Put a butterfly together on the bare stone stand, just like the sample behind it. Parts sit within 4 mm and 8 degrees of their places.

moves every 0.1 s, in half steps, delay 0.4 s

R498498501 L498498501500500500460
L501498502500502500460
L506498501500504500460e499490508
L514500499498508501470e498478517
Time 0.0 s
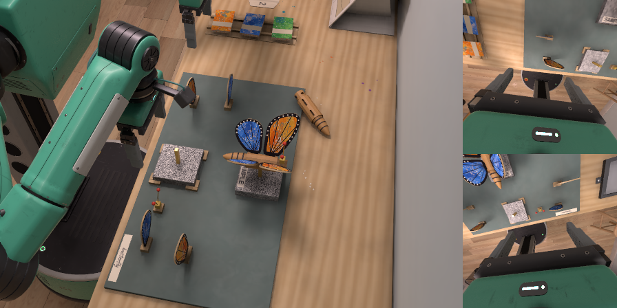C553 R459687399500600500475500403110e411672331 L478697489500600500475500403110e501682570

L526498497500512503500e498470520
L541498493499516506500e498464520
L554498488498520504500e498456517
L568502487498522504500e498450514
L580502485499522506500e497438510
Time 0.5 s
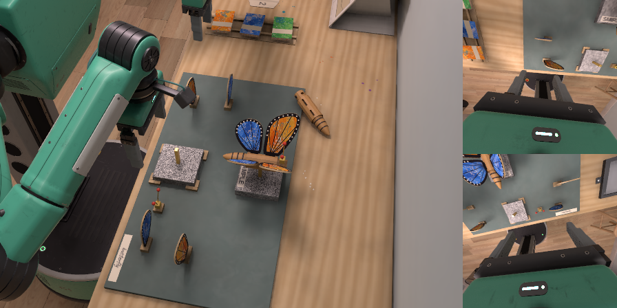C553 R459687399500600500475500403110e411672331 L481697489499600500471500404057e501679572

L586506483498522507500e500454497
L586510483497522505500
L585514481498522504500
L585520481498522504500
L583526483498522504500
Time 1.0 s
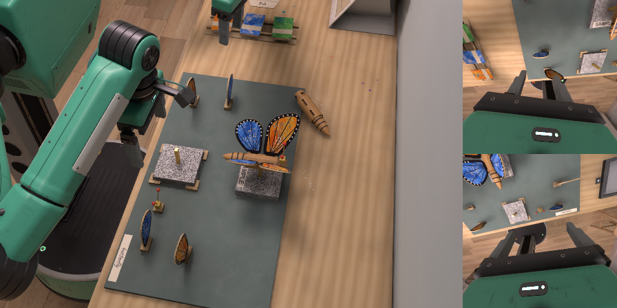C553 R459687399500600500475500403110e411672331 L498698485493600500454497411057e500666575

R497498502 L577528485498522504500
L574532484498524504500e509510457
L574536484498524504500
L574540484498522504500
L573546483498522504500
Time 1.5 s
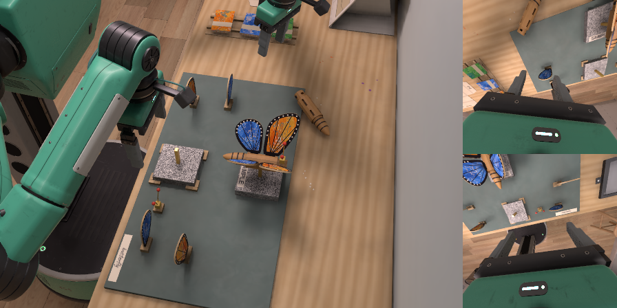C553 R459687399500600500475500403110e411672331 L522703479488599500437492423057e502667568

L566554483498522504500
L553562486500522503500
L538566490500520503500
L525564496500516503500
L511558501498510501500
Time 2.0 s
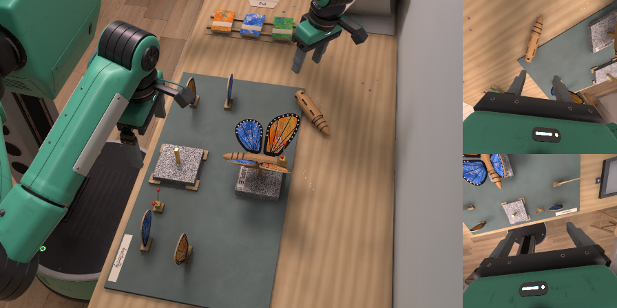C553 R459687399500600500475500403110e411672331 L542714474482598502422487438057e504670555

L504548502500506500500e497520487
L498536501
L496522501
L496510501
hold
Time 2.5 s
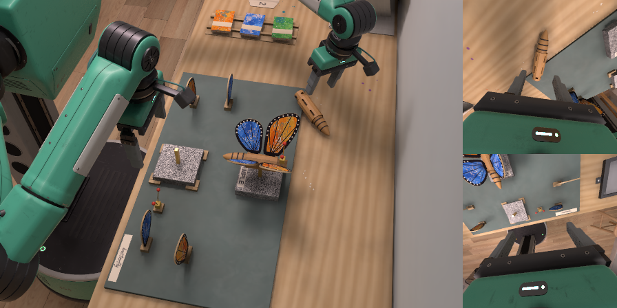C553 R459687399500600500475500403110e411672331 L550729472480598504415485449057e504678545

hold
hold
hold
L497498502
L495498504
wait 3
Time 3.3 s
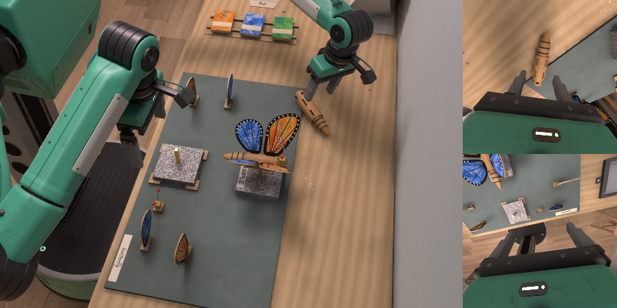C553 R459687399500600500475500403110e411672331 L550735472480598505414485450057e504680544

L497504502
L494512502497500500500
L492524503
L491532505
L491538502
L491538502
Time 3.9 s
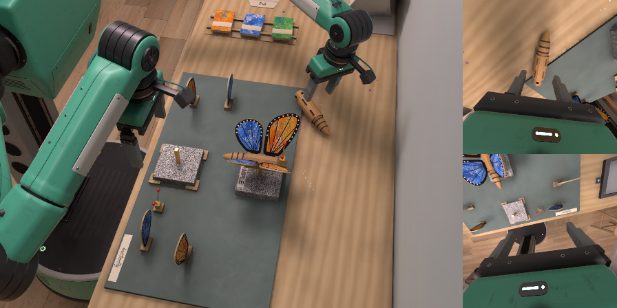C553 R459687399500600500475500403110e411672331 L549735473480598505415485450057e504680545

L491536502
L490534503e499514498
L490528503
L495516504
L497506502
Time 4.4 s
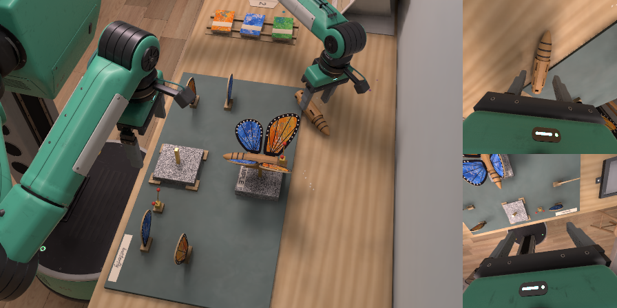C553 R459687399500600500475500403110e411672331 L548744473480598504415484451057e503685546

hold
hold
L498498501
L498498501500500500460
L498498501500500500460
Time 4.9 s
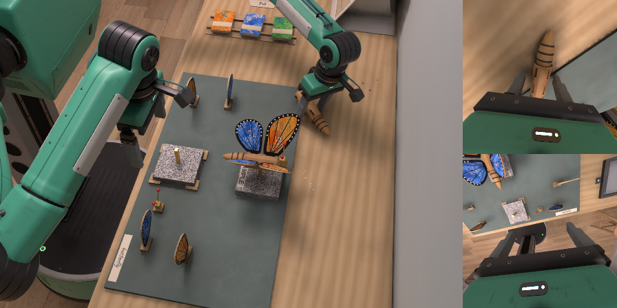C553 R459687399500600500475500403110e411672331 L546751473480598504415484450057e503688547

L498498501500500500460
L498498501500500500467
hold
hold
R499498498500504500460e496494498 L497496502
R499498496500508500460 L497492502
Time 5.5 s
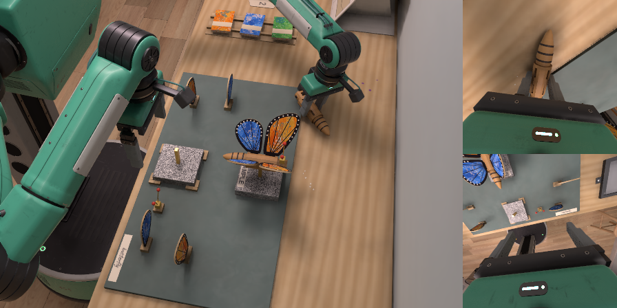C553 R459687399500600500475500403110e411672331 L546751473480598504415484450034e503688547

R500498490500514500460e483480491 L500486503
R503500485500520500460e474472490 L500480503e501494494
R508500478500528500466e470472488 L497472502499502498500
R509502473503534500500e470478491 L496466501499506498500
R512506467503536500500e470486491 L496458501498510501500
R513510464500536500500 L493452501498514501500
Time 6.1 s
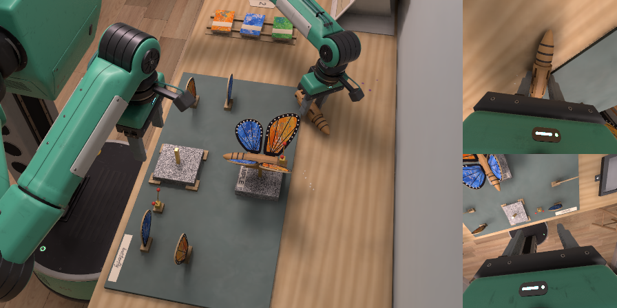C553 R460687398500600500470500405064e409670330 L546749473480598504415484450034e503687547

R513514464500536500500 L490446503497520500500
R514516466501536502500 L487440506497526500500
R514520466501538502500 L481440505497532500500e502468509
R515524468500538500500e483504495 L477438503496534498500
R515526470502536499500 L470442501496536498500
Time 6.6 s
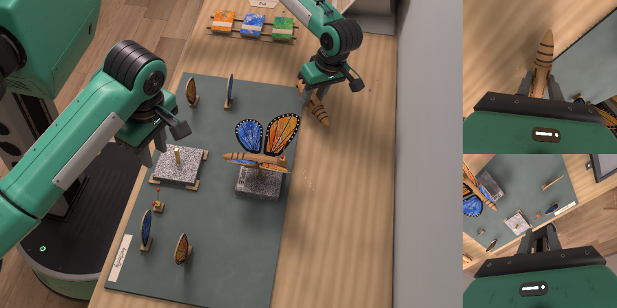C553 R463689389499600502443501418030e400665327 L545740473480598504411484457034e504683548

R513528474502536499500 L462444500497538500500
R511534479501536502500 L455452498496538501500
R512534480500536500500 L452452494494538499500
R512534483500538500500 L448460493496538498500e501478507
R512534486500538500500e503514500 L444462491497536500500e501462504
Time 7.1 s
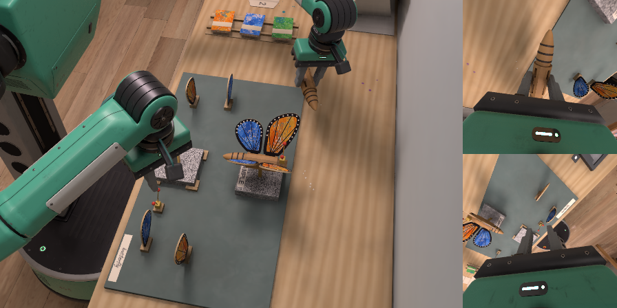C553 R467695380499600503418502442030e395667326 L540724473483598506402484485034e504675552

R508536488501536502500 L443468486496536501500
R507538489503536500500 L444470481496538501500
R507540492502536499500 L441480477497538500500e500490490
R506540495500536500500e497508500 L439480474496538498500
R505536496500534500500 L437484476494536499500
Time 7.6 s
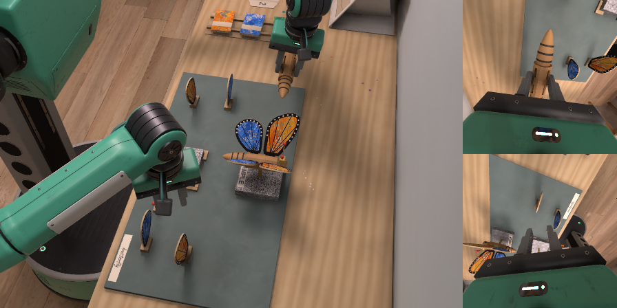C553 R470705374500600504404501474030e392671326 L527713471487599509403485520034e504668555

R503528498500528500500 L440486476494536499500
R502526499500522500500 L440496476496538501500
R503518498500514500500 L442494472497538500500
R500512500500508500500 L444496468496538498500
R498506501 L447496465494538499500
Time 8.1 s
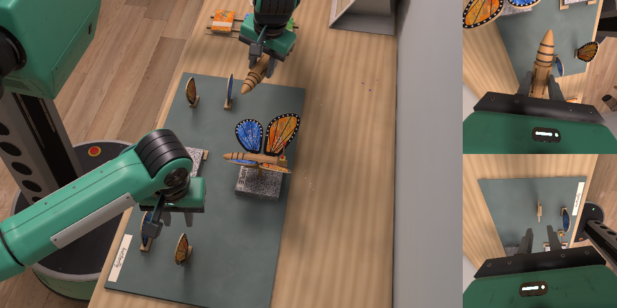C553 R473716371501600506400500507030e390673325 L512707465491599509416488553034e504663553

R497500502 L447498465494536499500
L446498464496536498500
L446498464496538498500
R498498501 L447500463496538501500
L446504461496536501500
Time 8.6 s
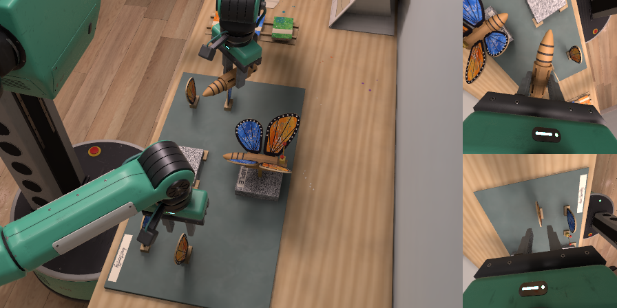C553 R473721371501600506402500519030e390674325 L498707458494600508437490577034e505664545

L446508461494536499500
L447510458494538499500
L451512457496538498500
L457518455496536498500
L461524457494532499500
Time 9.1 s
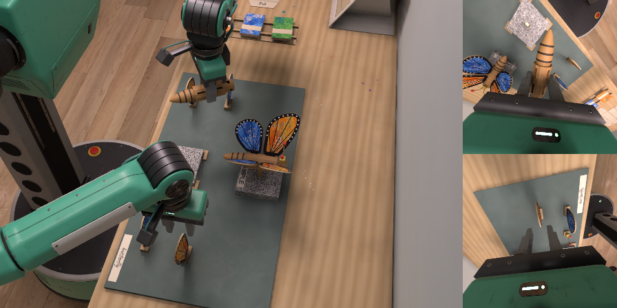C553 R473721371501600506402500519030e390674325 L482707447497600505470494595034e504665534

L464534465494528499500
L469542474496524498500
L478546482497518500500e493520475
Re503498500 L487544487499512498500
L494536492499508498500
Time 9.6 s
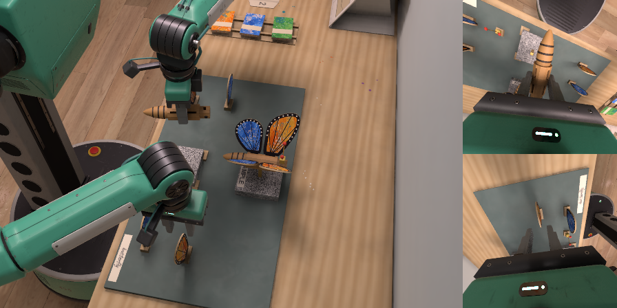C553 R473721371501600506402500519030e390674325 L470712435499600502503498600034e502668521

L495530497
L496526501
L498518504
L500512503
L500506503
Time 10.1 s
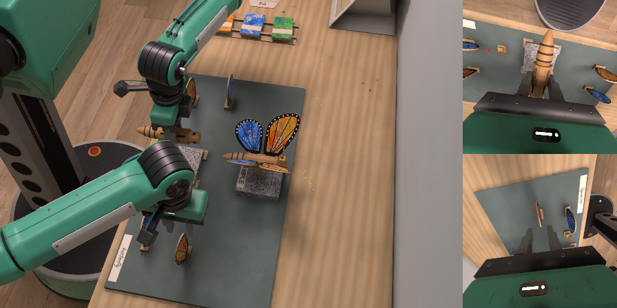C553 R473721371501600506402500519030e390674325 L465724429501600500518500598034e500673515

L500502503
hold
hold
hold
hold
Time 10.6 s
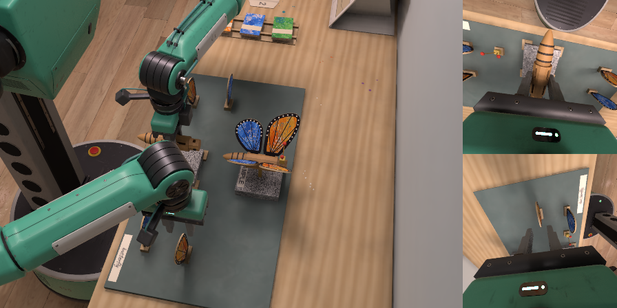C553 R473721371501600506402500519030e390674325 L465729429501600500519500598034e500676515

hold
R498496504
R497494505
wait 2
R498498501
hold
L498500501
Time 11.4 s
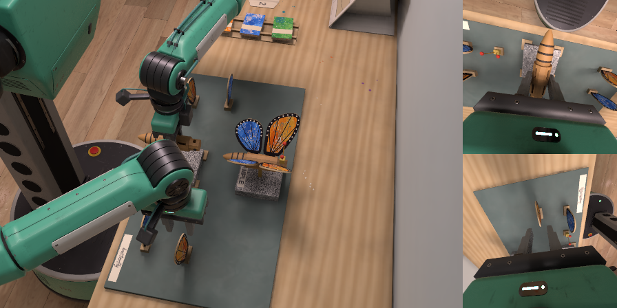C553 R473721371501600506402500519030e390674325 L465729429501600500519500598034e500676516

L500502503
L500504503498500501500
L500504503
L500504503
L500504503501502502500
hold
L498500501500500500500
hold
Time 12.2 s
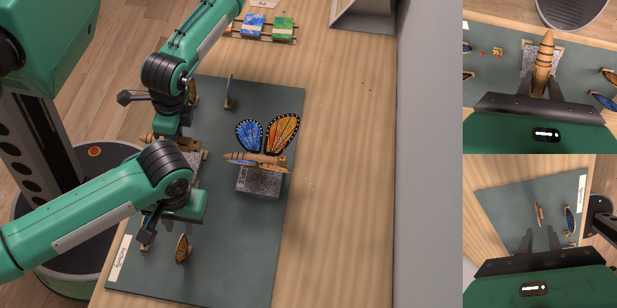C553 R473721371501600506402500519030e390674325 L465730429500600499519501598034e500677516

hold
L498500504
L498502504
L498504504
L498504501
L498504501
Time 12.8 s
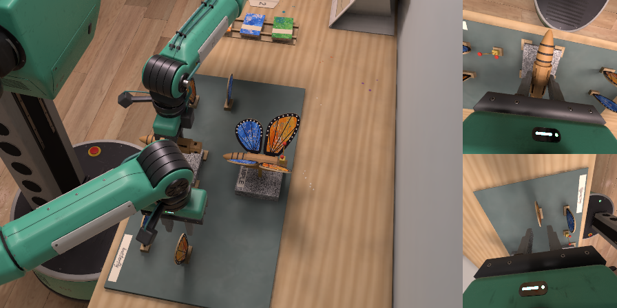C553 R473721371501600506402500519030e390674325 L465731429500600500519500598034e500678516

L500504503
hold
hold
hold
L498500504
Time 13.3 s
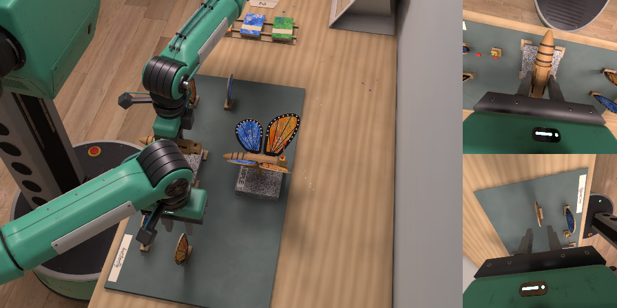C553 R473721371501600506402500519030e390674325 L465732429499600500519500598034e500678516

L498502504
L498504504
L498504501
L497506502
L497508502
L497508502
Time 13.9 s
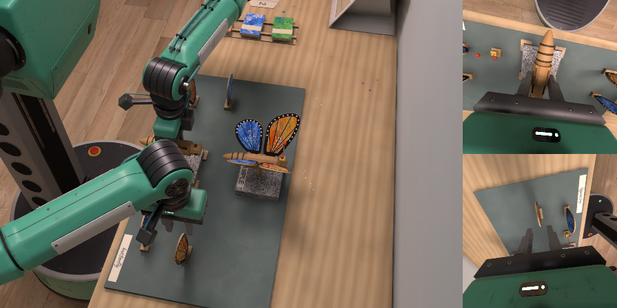C553 R473721371501600506402500519030e390674325 L465733429499600500519501598034e500679516

L497506502
L497504502
hold
hold
L495502504
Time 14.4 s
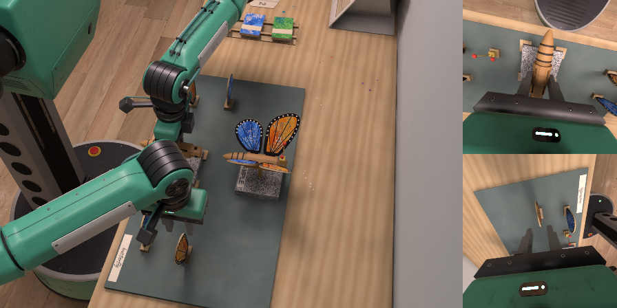C553 R473721371501600506402500519030e390674325 L465735429500600500519500598034e500680516

L495500504
L497496502
hold
L497494502
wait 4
L498494504
hold
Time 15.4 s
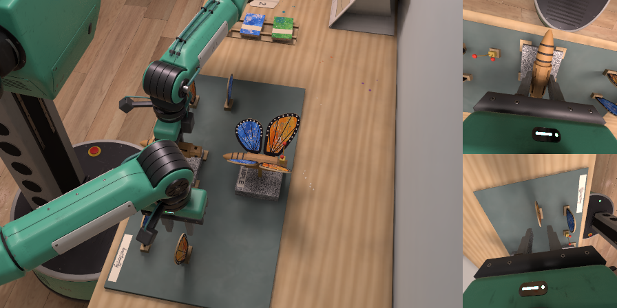C553 R473721371501600506402500519030e390674325 L465735429500600500519500598034e500680516

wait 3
L497500502
L497502502
hold
L497502502
hold
hold
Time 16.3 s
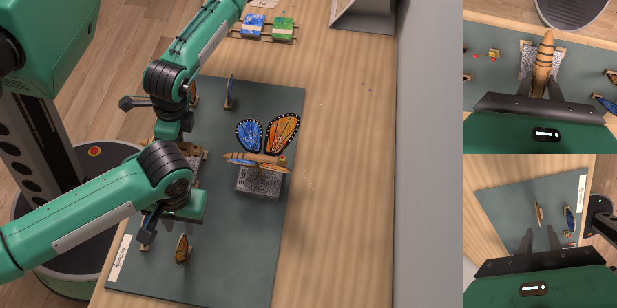C553 R473721371501600506402500519030e390674325 L465735429500600500519500598034e500680516

hold
L498500504
L498502504
L498506504
L498508504
hold
L498510504
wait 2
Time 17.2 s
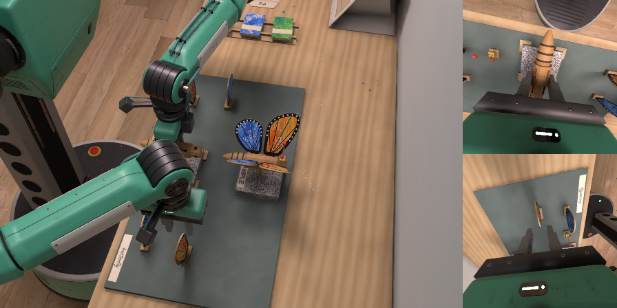C553 R473721371501600506402500519030e390674325 L465735429500600499519501598034e500680516

L498506504500500500517
L497502502
L497498502
L497492502
L498492501
L500490500
L498484501
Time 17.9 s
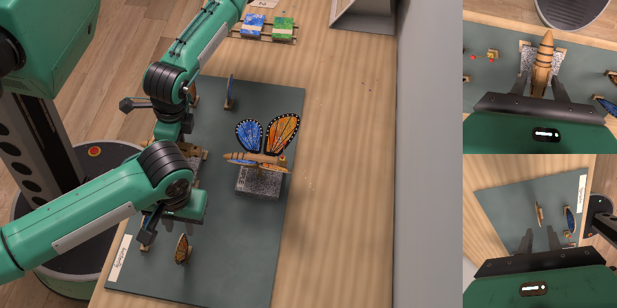C553 R473721371501600506402500519030e390674325 L465736429500600500519500598051e500681516

L498478504
L499472506
L501466507500496500500
L499458511500490500500
L498452517500484500500
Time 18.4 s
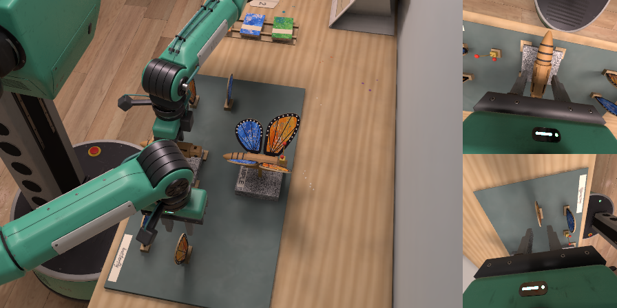C553 R473721371501600506402500519030e390674325 L465733429500600500519501598051e500679516

L499452524502476499500
L499456531502468499500
L499462537502464499500
L499464541502462499500
L502470544502460499500
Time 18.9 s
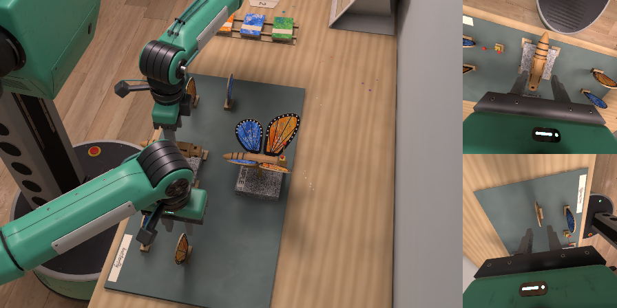C553 R473721371501600506402500519030e390674325 L465723432500600500510500599051e501675518

L504474548502460499500
L504480550502462499500
L504484553502462499500
L503488556502462499500e504488548
L503490556502460499500
